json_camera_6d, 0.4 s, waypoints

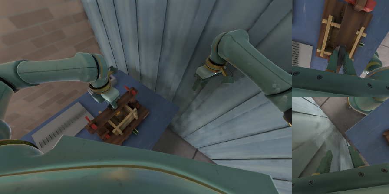R 268 -55 491, 0 55 84, -91 35 -23, 45. L -155 31 451, 0 55 84, 82 48 -31, 15. Base. Camera 613, 0 -55 -84
{"right": {"position": [0.268, -0.055, 0.491], "rotation": [0.418, 0.761, -0.496, -0.908, 0.349, -0.230], "gripper": 0.045}, "left": {"position": [-0.155, 0.031, 0.451], "rotation": [0.567, -0.689, 0.451, 0.823, 0.475, -0.310], "gripper": 0.015}, "base": [0.000, 0.000, 0.000]}

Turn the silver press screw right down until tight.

{"right": {"position": [0.268, -0.055, 0.491], "rotation": [0.417, 0.761, -0.497, -0.909, 0.347, -0.230], "gripper": 0.045}, "left": {"position": [-0.155, 0.032, 0.451], "rotation": [0.640, -0.642, 0.421, 0.768, 0.536, -0.350], "gripper": 0.007}, "base": [0.000, 0.000, 0.000]}
